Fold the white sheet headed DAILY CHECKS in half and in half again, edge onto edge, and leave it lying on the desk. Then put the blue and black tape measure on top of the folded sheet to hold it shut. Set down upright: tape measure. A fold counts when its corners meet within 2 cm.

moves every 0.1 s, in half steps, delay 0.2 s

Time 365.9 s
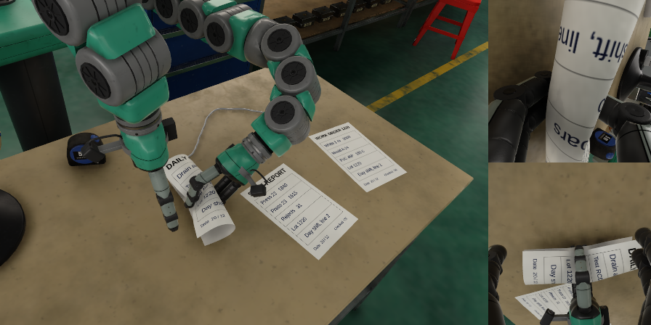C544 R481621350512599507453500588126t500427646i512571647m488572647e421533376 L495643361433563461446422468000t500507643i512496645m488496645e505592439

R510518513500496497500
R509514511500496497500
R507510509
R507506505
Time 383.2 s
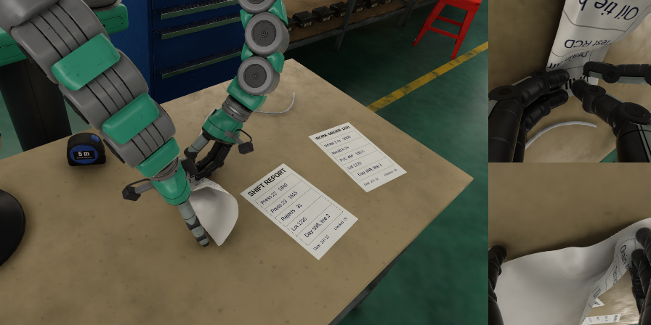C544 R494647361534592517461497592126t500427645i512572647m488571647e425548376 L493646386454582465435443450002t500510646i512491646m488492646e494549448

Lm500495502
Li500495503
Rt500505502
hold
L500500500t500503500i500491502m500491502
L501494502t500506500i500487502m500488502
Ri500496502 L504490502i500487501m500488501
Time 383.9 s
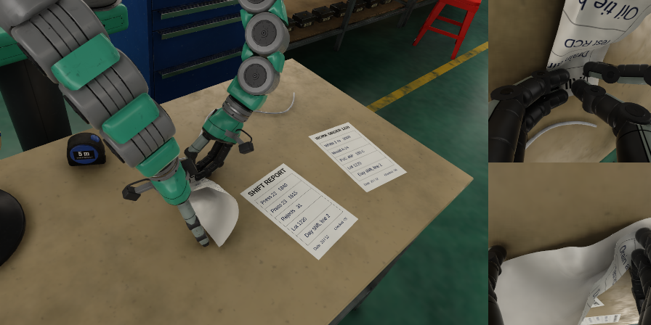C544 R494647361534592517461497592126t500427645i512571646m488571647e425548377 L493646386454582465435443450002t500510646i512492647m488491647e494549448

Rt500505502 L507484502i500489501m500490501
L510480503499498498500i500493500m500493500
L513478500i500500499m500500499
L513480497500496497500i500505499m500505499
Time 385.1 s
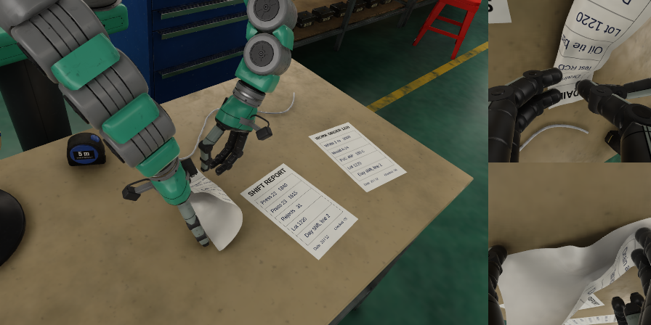C544 R494647361534592517461497592126t500428646i512571647m488571647e425548376 L503636381468587462434451444014t500516646i512485647m488484647e491541448

Rt500504501 L517484476501492489500
L511486476501494489500
L507488474503494490500
Rt500503501 L506488472503494490500
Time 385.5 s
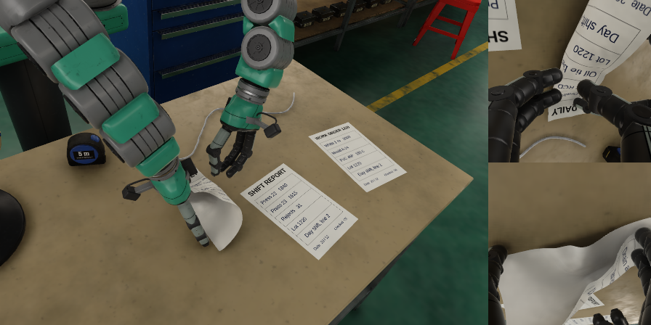C544 R494647361534592517461497592126t500428646i512571647m488571647e425548377 L508632376478590462433458439014t500516646i512485647m488485647e488538445

L506490472503494490500
L503492475501494492500
L502494480502496493500
L503494485501496494500
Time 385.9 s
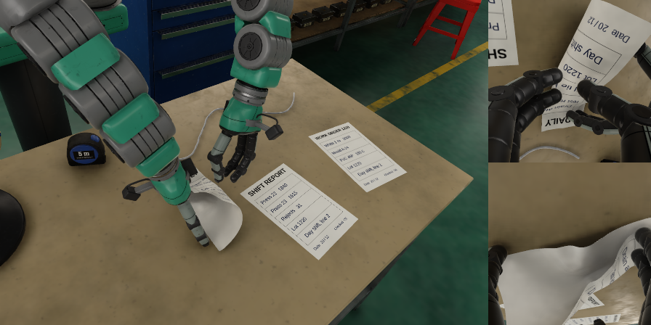C544 R494647361534592517461497592126t500427646i512571647m488571647e425548376 L509630371485592463433463436014t500516646i512485647m488485647e485538441

Ri500497501
hold
hold
Rt500503501 L500502497
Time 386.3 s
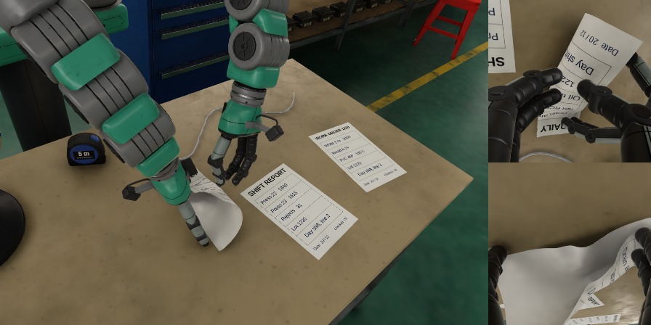C544 R494647361534592517461497592126t500427646i512571647m488571647e425548376 L510629368489592463434466434014t500516646i512485647m488485647e483537439

L501502494500502497500
L501502492
L501504489499502496500
L501504489499502496500
L503504488499504496500
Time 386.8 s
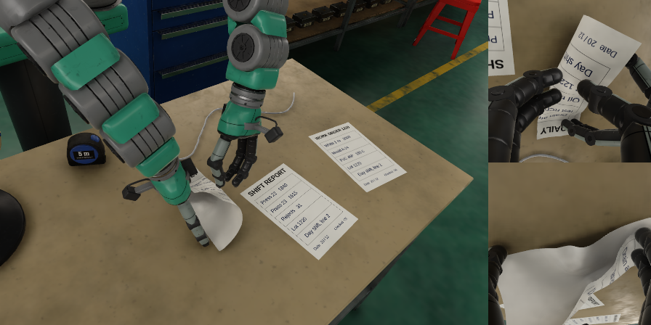C544 R494647361534592517461497592126t500427646i512571647m488571647e425548376 L510629367490593463433467434014t500516646i512485647m488485647e482538439

Rt500502501 L504506486498504494500
L502510486498502494500
L500510484498502494500
Ri500497501 L500514484498502494500
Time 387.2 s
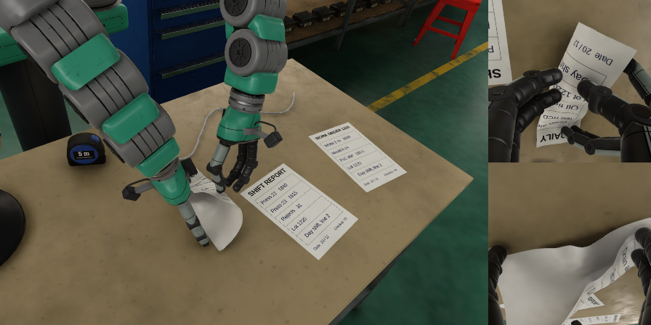C544 R494647361534592517461497592126t500427646i512571647m488571647e425548377 L510630364493593463430469436014t500516646i512485647m488485647e482540437

Ri500497500 L500518487498502494500
L498520488501504494500
L500520487501504494500
Ri500498501 L502520486499502496500
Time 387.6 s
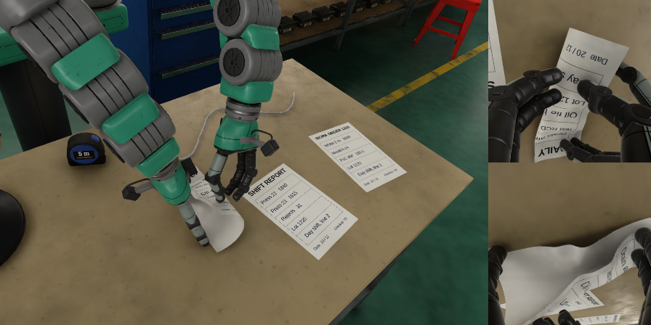C544 R494647361534592517461497592126t500427646i512571647m488571647e425548377 L510633361496592462428471438014t500516646i512485647m488485647e480542435

L500520487
L500518487499500496500
L501518489499502496500
L501520492
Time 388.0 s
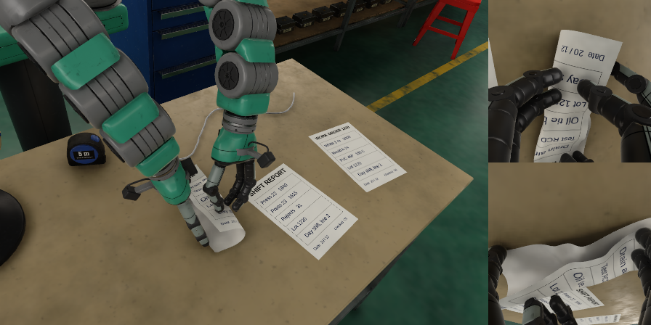C544 R494647361534592517461497592126t500427646i512571646m488571647e425548377 L510638359497593462426473439014t500516646i512485647m488485647e480546433

Rt500502500 L502520493
L502518493
L502516496
L500512497
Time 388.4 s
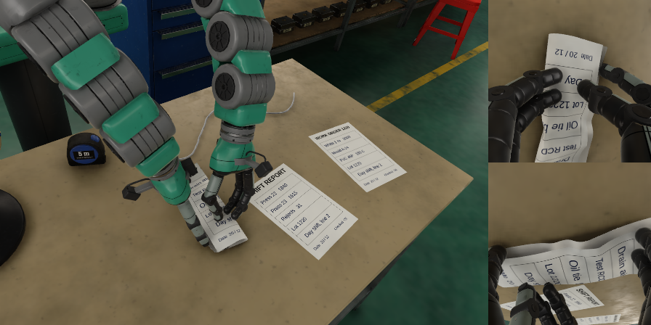C544 R494647361534592517461497592126t500427646i512571646m488571647e425548377 L511641356499593462424474440014t500516646i512485647m488485647e480550431

Ri500498502 L500510497
L502506499
hold
Ri500498501
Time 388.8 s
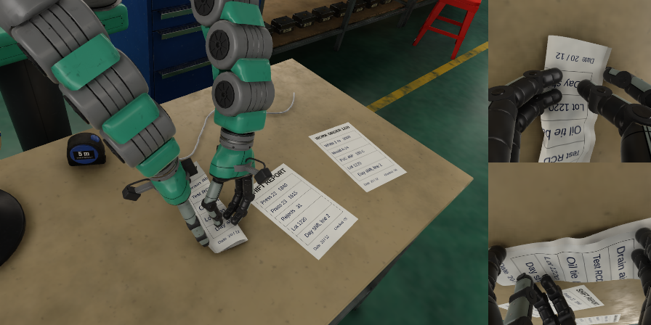C544 R494647361534592517461497592126t500427645i512571646m488571647e425548376 L511644356499593462425474440014t500516646i512485647m488485647e481552430

Rt500502502
hold
Rt500503501i500498500 L500500497501498504500
L502502496502494509500
Rt500503501m500498500 L505502496503490513500
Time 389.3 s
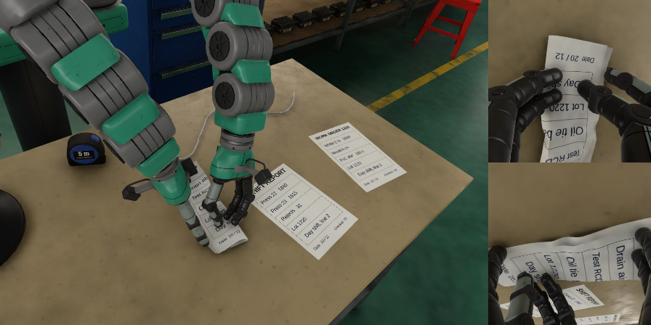C544 R494647361534592517461497592126t500427646i512571647m488571647e425548376 L511644356499592462425474440014t500516646i512485647m488485646e481552430

Rt500508503i500495502m500494502 L505502496504486517500
L505504496506486521500
Rt500506502i500496502m500497501 L505504496506486521500
Rt500504501i500497501m500500499 L503502495503486520500
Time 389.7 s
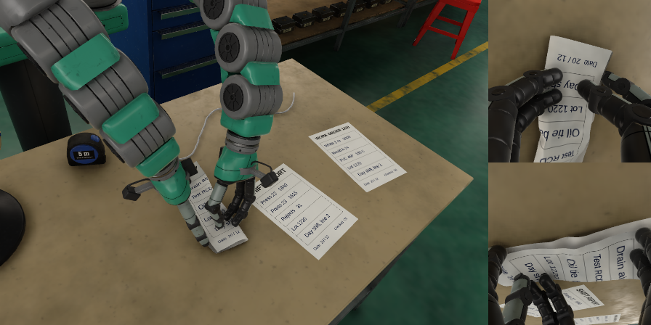C544 R494647361534592517461497592126t500427646i512571647m488569647e425548377 L511644355493593464432469434014t500516646i512485647m488485646e484556430

Rm500502499 L505502496503486520500
Rt500503501 L503504498504488517500
Rt500501500i500499500m500503499 L505500496502492512500
L503504500501496507500
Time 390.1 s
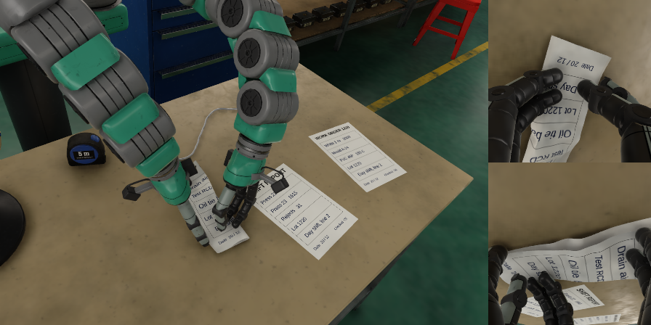C544 R494647361534592517461497592124t500428646i512571647m488567648e425548376 L512645355482593467444463426014t500516646i512486647m488485647e490565429

L499502498i500499500
hold
hold
Rt500502501
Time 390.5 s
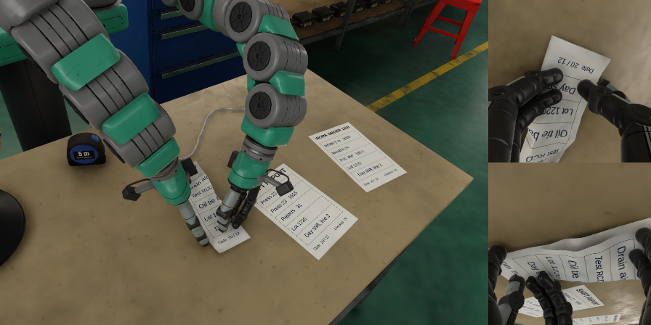C544 R494647361534592517461497592126t500427645i512571646m488569647e425548376 L513645354479592467449460423014t500516646i512486647m488485647e492570428

hold
L500506500
L500512500
L500514500
L500514500
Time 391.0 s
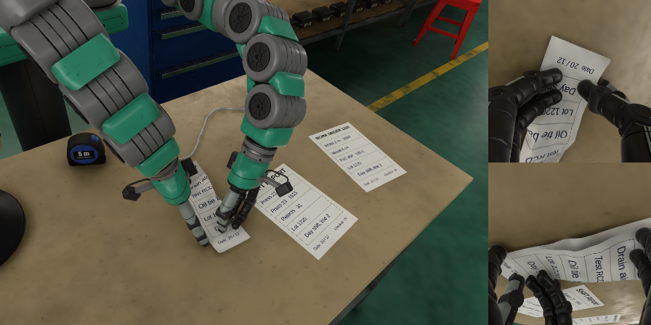C544 R494647361534592517461497592126t500427645i512571646m488570647e425548377 L512646354478592466449460424014t500516646i512486646m488486646e492570428

Li500497501
L499512498i500495502m500496502
Li500494503m500494503
L499512498i500493503m500493503
Li500492503m500492503
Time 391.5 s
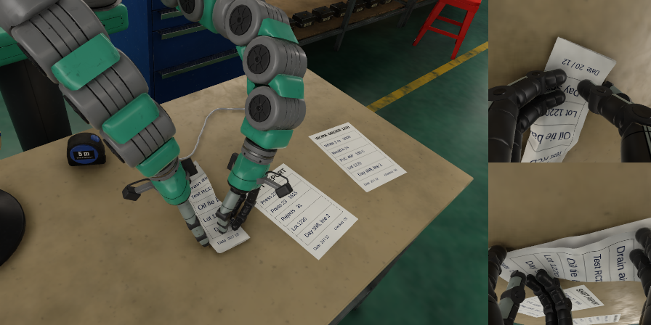C544 R494647361534592517461497592126t500427645i512571646m488570647e425548376 L513647354479592466449460423010t500516646i512489645m488489645e492571428

Li500491504m500491504
Li500490504
Li500489504m500490504
R500500500500500500500 Li500489504m500489504
R500502500 L499514498i500488504
R499504498503500500500 Lm500488504
Rt500499500i500501500m500502500 Li500487504m500488505
R499500498 Li500486504m500487505
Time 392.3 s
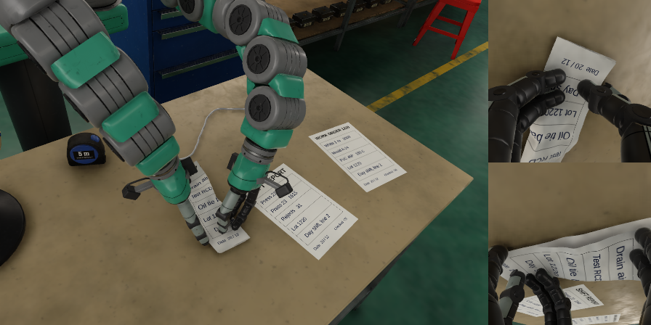C544 R494647361534592517461498592125t500428646i512571647m488570647e425548377 L513647354479592466449460424011t500516646i512488645m488488645e492571428

R498500497501500502500
R498498497 Li500486505m500486505
R495498497 L498514501i500486505m500486505
R493498495 Li500485505m500485505
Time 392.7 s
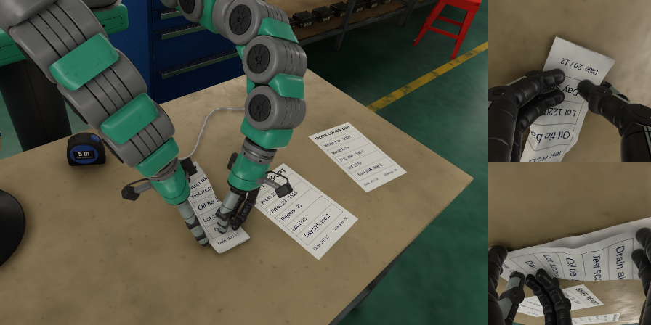C544 R494647361534592518461497592126t500427646i512572647m488572647e425548376 L513646354479592466449460424012t500516646i512487646m488488646e492571428

R495498497 L500514500
R496500498 Li500485504m500485504
R496500498
Li500485504m500485504
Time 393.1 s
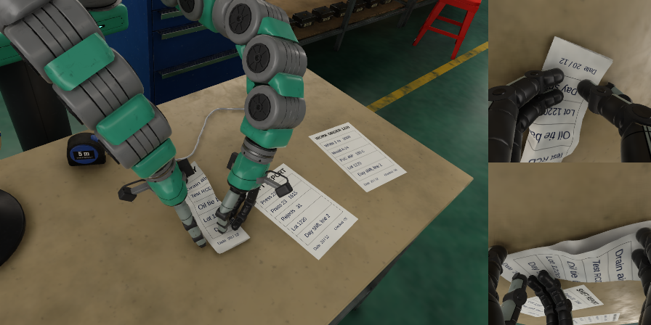C544 R493646360534592518461496592126t500427646i512572647m488572647e424548376 L513646354479592466449460424013t500516646i512486646m488487646e492570428

R500500500 L500514503i500485504m500485504
hold
Li500484504m500485504
L500500500m500485504
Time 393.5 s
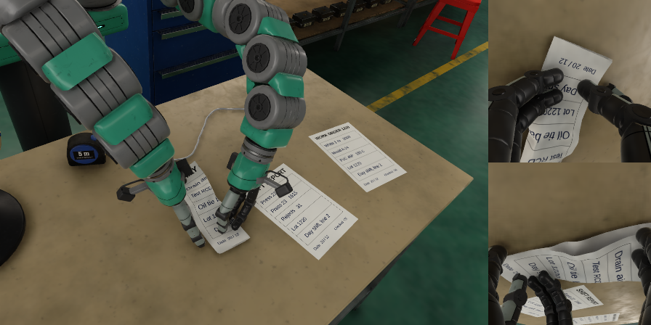C544 R492646360534592518461496592126t500427646i512572647m488572647e424547376 L512646354479592466449460424013t500516646i512486647m488486647e492570428

L501498502500502500500m500484504
L504500505501504502500
L505494509501508502500i500492501m500491501
L503486508500510503500i500494501m500494501
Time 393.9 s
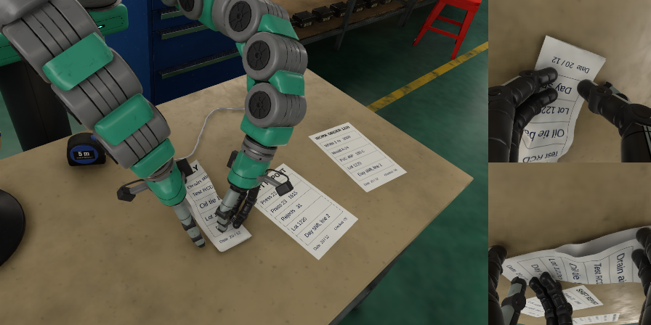C544 R492646360534592518461496592126t500427646i512572647m488572647e424547376 L512645354479592466449460424020t500516646i512479649m488480649e492570428

L502484509500512503500i500499500m500501500
L498488514500512503500i500507498m500510498
L495488517497514502500i500511497m500511497
L492484519497514502500i500510497m500509497
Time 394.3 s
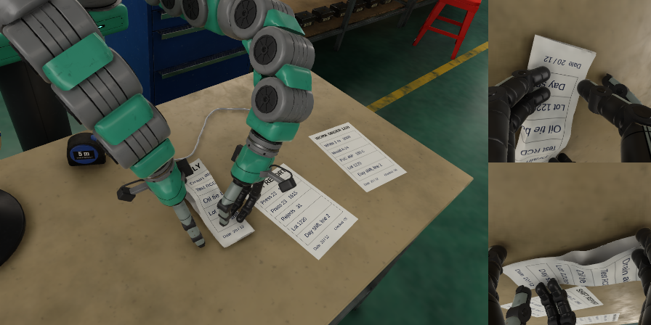C544 R492646360534592518461496592126t500427646i512572647m488572647e424547376 L513642356475592468444460427026t500516646i512473650m488473650e494575429

L488488520498514501500
L487490523498514501500
L487492523500512503500
L487494523500512503500i500501500
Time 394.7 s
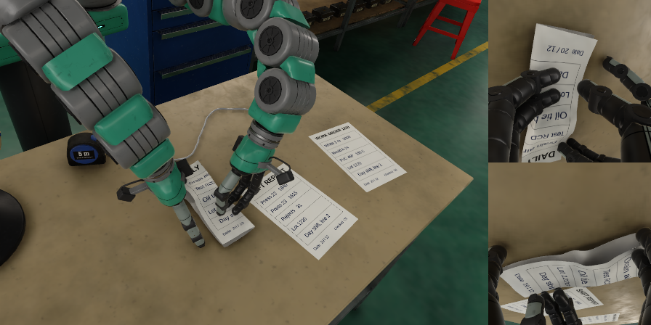C544 R492646360534592518461496592126t500427646i512572647m488572647e424547375 L511639359471591470438458434015t500516646i512484647m488484647e495568432

L485500520500510503500
L488498514498508501500
L493498508
hold
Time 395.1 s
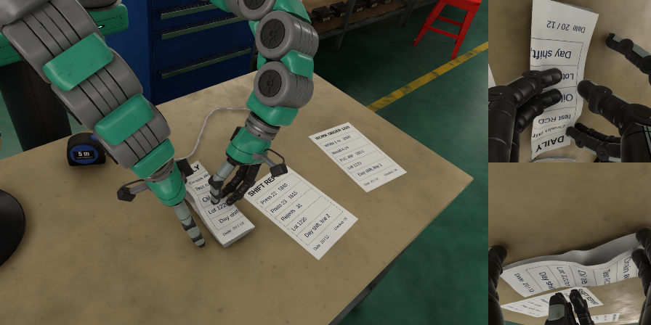C544 R492646360534592518461496592126t500427646i512572647m488572647e424548376 L508639364467590471433456440014t500516646i512485646m488485646e496562435

hold
hold
hold
L501500504
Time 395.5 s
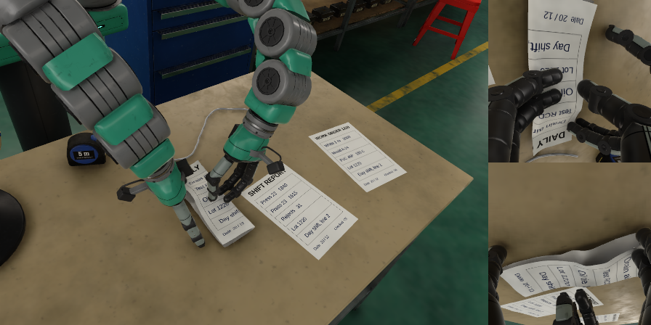C544 R492646360534592518461496592126t500427646i512572647m488572647e424547376 L507638365467590471432456441014t500516646i512485646m488485646e495560435

L505502509500502500500
L506504511500504500500
L503506510
L500508510500504500500
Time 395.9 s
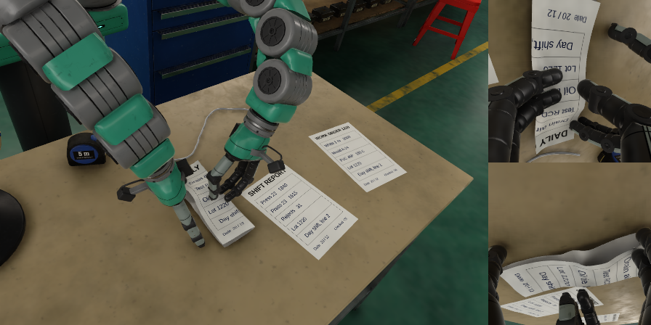C544 R492646360534592518461496592126t500427646i512572647m488572647e424547376 L508639366466590472432456442014t500516646i512485646m488485646e496560436

L502508509
L502512506
L500512503
L498516501
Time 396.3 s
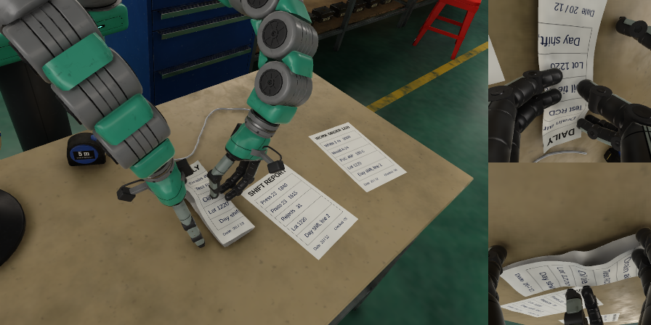C544 R492646360534592518461496592126t500427646i512572647m488572647e424547376 L508640368466590472430456443014t500516646i512485646m488485646e497560437

L498518501
L497518500m500498501
L497514500m500498501
L497512500
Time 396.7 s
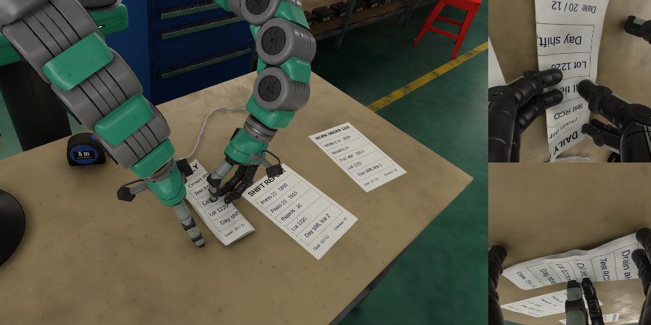C544 R492646360534592518461496592126t500427646i512572647m488572647e424547376 L508643369466590472430456443014t500516646i512485646m488486646e497562437

L499510498m500498501
L499506498
hold
hold
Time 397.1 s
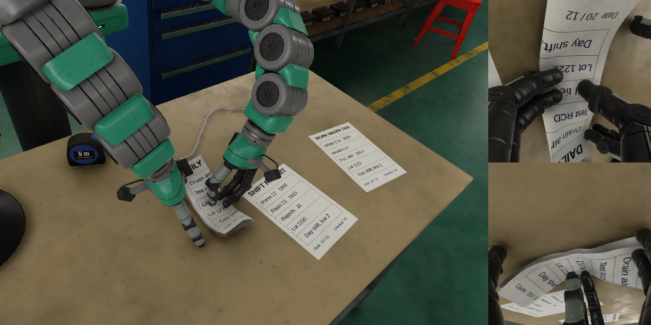C544 R492646360534592518461496592126t500427646i512572647m488572647e424547376 L508646368466590472430456443013t500516646i512486646m488486646e497563436

Li500499501
L500504500
L500506500m500497501
L497508500i500498501
L497508500i500497501m500496502
L497508500i500496501
L497510500m500495503
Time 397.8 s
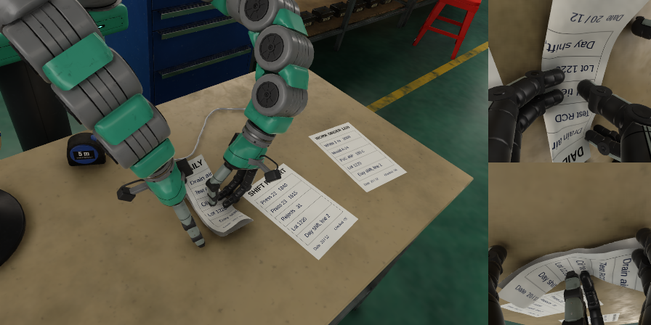C544 R492646360534592518461496592126t500427646i512572647m488572647e424547376 L508646368466590472430456443012t500516646i512487646m488487646e497563436

Li500495502m500494503
L497510500i500494503m500492503
Li500493503
Li500492503m500491503
Lm500490503
Li500491503m500489503
Li500490503
Lm500488503
R499496498t500504500i500495500m500496500 L497512500501502502500i500490504m500488504
R498486497t500510500i500490500m500490500 Li500489504m500488504
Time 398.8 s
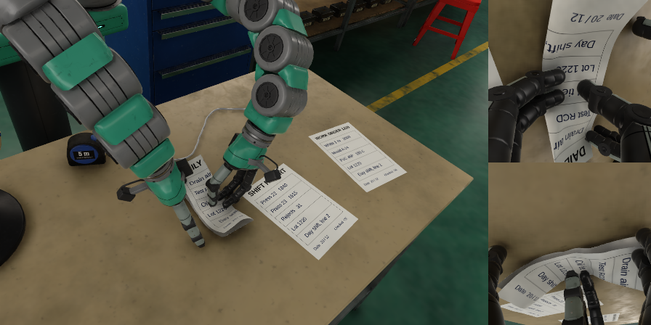C544 R492646360534592518461496592126t500427646i512572647m488572647e424547376 L508646368466590472430456443011t500516646i512488646m488488646e497563436

R493478495t500511500i500488500m500489500
R492472493t500509500i500489500m500489500 L497512500500500500500i500488504m500487504
R491468495t500507500i500489500m500489500 Lm500486504
R488464497497500500500t500505500i500488500m500489500 Li500487504
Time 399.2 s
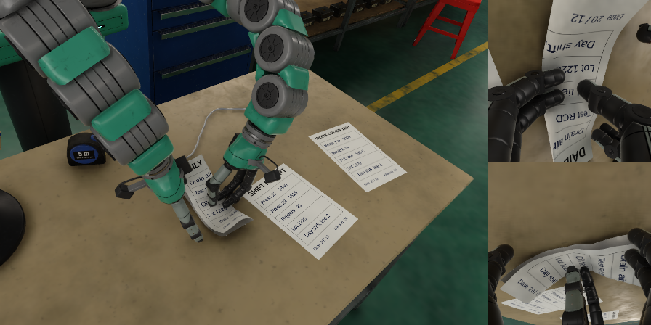C544 R492643360534592518461496592109t500436646i512562647m488562647e423545376 L508646368466590473430456444012t500516646i512487646m488487646e497564436

R486462501493500501500t500505500i500489500m500489500 Lm500485504
R479464509487498500500t500506500i500488500m500489500 Li500486504
R472466517483498501500t500508500i500488500m500489500 L498510501m500485505
R468462521480498501500t500509500i500488500m500489500 L497508502m500485505
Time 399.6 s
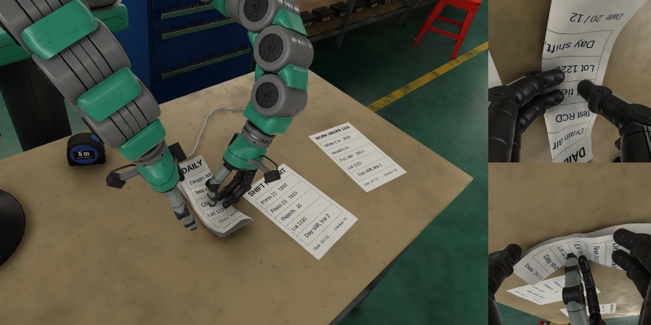C544 R489636359534593516461499592088t500444646i512549647m488549647e421538379 L508646368466590473430457444012t500516646i512487646m488487646e497564436

R468466521480498501500t500509500i500488500m500488500 L497504502i500486505m500485505
R472474520481498502500t500509500i500495500m500489500e497450564 L497500505m500485504
R477482519481500502500t500509500i500495500m500494500e495452542 L498500507
R477490526483500501500t500509500i500496500m500496500e490458536 L497498510i500490502
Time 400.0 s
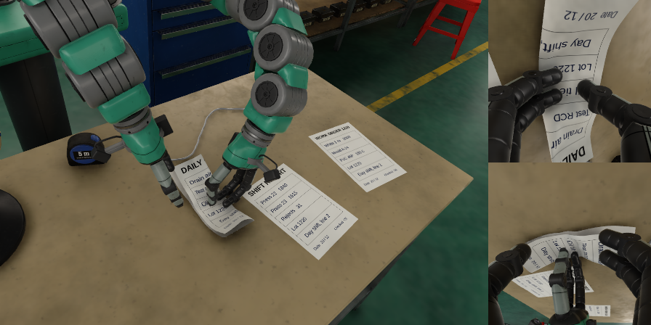C544 R482629363535594504460511591065t500454646i512535647m488536647e419527394 L507646368466590473430456444014t500516646i512484647m488485647e496563436

R477492526482500499500t500511500e485468542 L496494511500502500500i500492501m500491502
R479494525479500496500t500506499i500494499m500493499e487476551 L494490512i500495501m500494501
R477494523476502496500t500502499i500499499m500499499e485480555 L494488512i500499500m500498500
R480496523479502496500t500503500e487484551 L493486513i500506498m500503499
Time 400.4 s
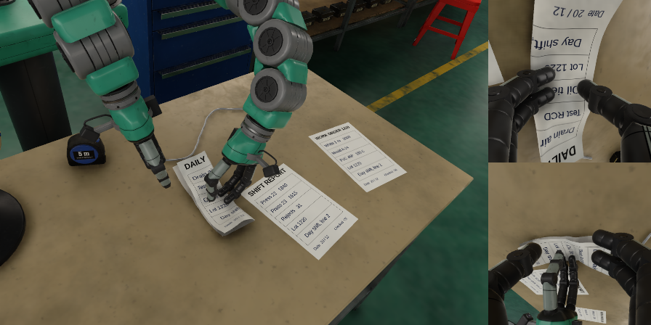C544 R478626366536593494460522589050t500463646i512530647m488530647e417518402 L507644370466590473430456444021t500516646i512478649m488477649e496560437

R482496522479502496500i500502500e490490549 L493488513i500509497m500509498
R482498519480502498500t500502500e493494549 L490490513i500509498m500510498
R489496519482502497500 L488490514m500508498
R489500519483502495500 L487490516i500503499
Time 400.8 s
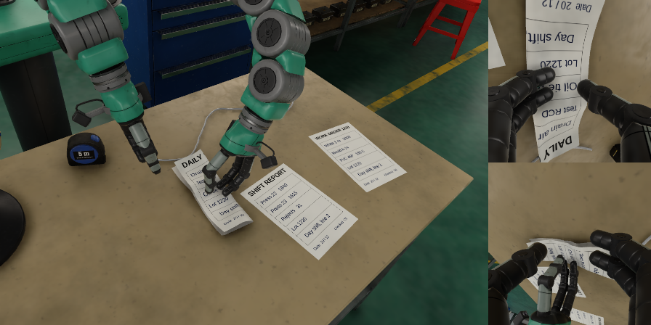C544 R473625371539590480461536585042t500469646i512528646m488528646e413514411 L506642373466590473429456444022t500516646i512478649m488476649e495555439

R490502516485502497500 L488492514
R493500511488502497500 L490494510
R493500511490502497500 L492496509
R495500509492500499500 L492500506
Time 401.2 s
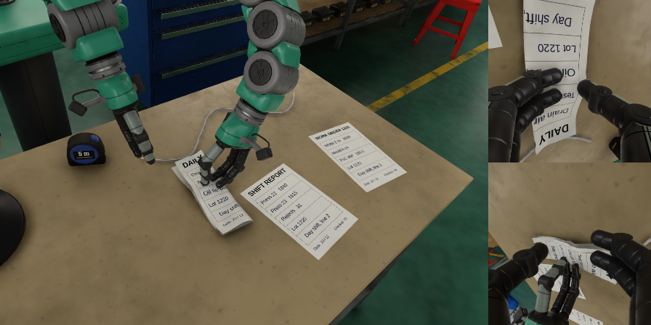C544 R471624374542585468464548580041t500470646i512529646m488528646e412514421 L503640376466590473429456444014t500516646i512485647m488484647e493550441

R498498504494500499500 L495502504
hold
hold
hold
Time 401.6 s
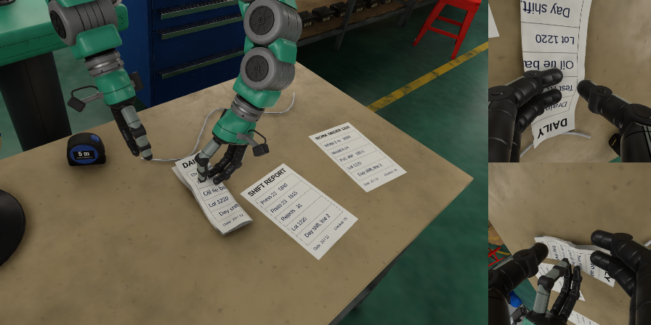C544 R469624376543582462465554576041t500470646i512529646m488528646e412515426 L502639377466590473429456444014t500516646i512485646m488485647e491547441

L499500506
L500502513
L499502518
L499500518
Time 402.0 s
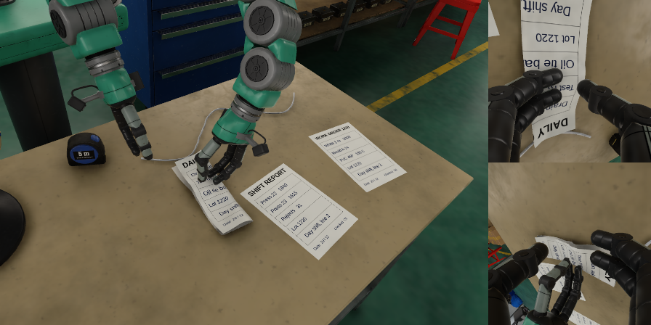C544 R469624376543582462465554576041t500470646i512529646m488528646e412515426 L501639378466590473429456444014t500516646i512485646m488485647e491547441

L498500520
L496500521
L498502520
L500504516
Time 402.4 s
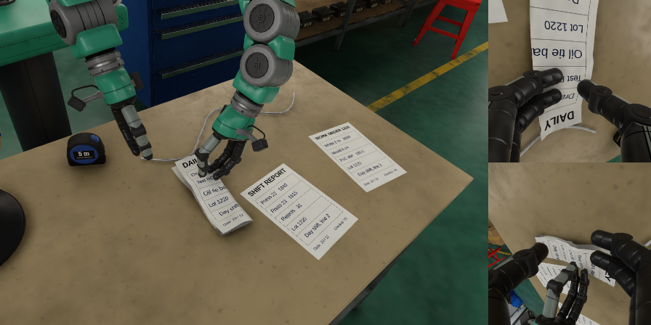C544 R469624376543582462465554577041t500470646i512529646m488528646e412515426 L501640382466590473429456444014t500516646i512485646m488485647e491545444

L499506511
L496508508
L497512505
L495514504
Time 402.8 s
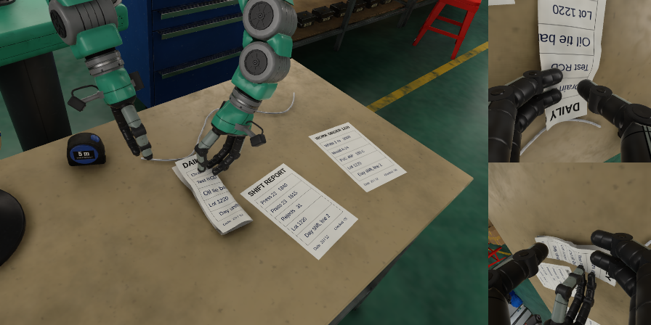C544 R469624376543582462465554577041t500470646i512529646m488528646e412515426 L501641385466590473429456444014t500516646i512485646m488485647e491543445

L494518502
L496518501
L496518501
L497514500
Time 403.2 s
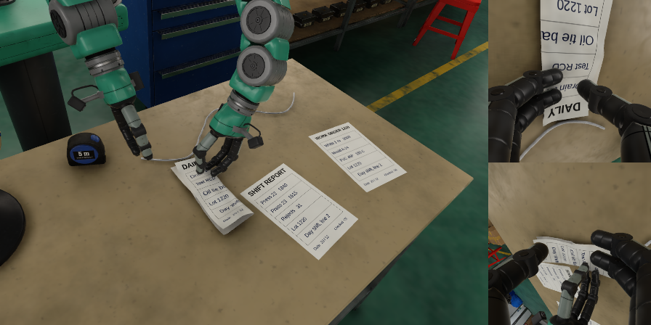C544 R469624376543582462465554576041t500470646i512529646m488528646e412515426 L500643386466590473429456444014t500516646i512485646m488485647e490544445

Li500498501
hold
Lm500497501
Li500497501
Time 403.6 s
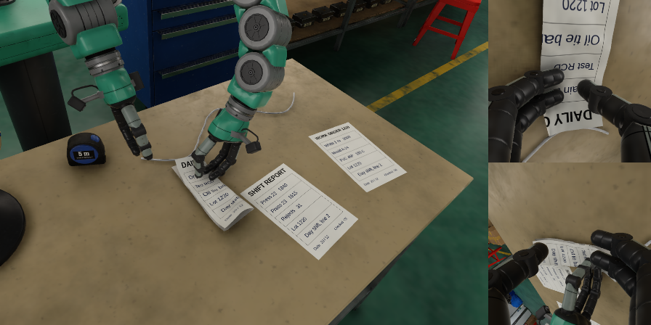C544 R469624376543582462465554576041t500470646i512529646m488528646e412515426 L499646386466590473429456444012t500516646i512487646m488487646e491546445

Lm500496501
hold
L500504500m500496501
L500506500i500496502m500496501
Li500496502
L498506501m500495502
Li500495502m500494502
Li500494502
Lm500493502
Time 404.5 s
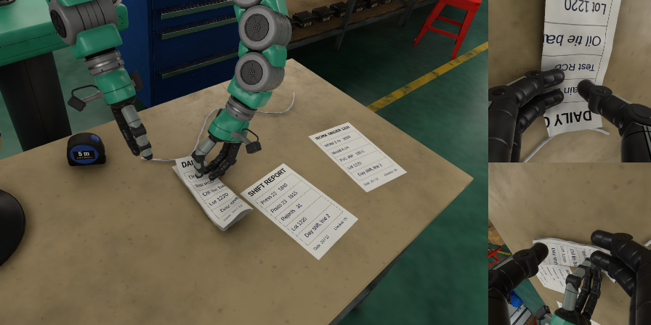C544 R469624376543582462465554576041t500470646i512529646m488528646e412515426 L500646386466590473429456444012t500516646i512487646m488487646e491546445

Li500493502
Li500493503
Lm500492503
Li500493503
L500500500i500492503
L500500500m500492503
L498500501
L498496501500500503500
L501490502500498503500m500494501
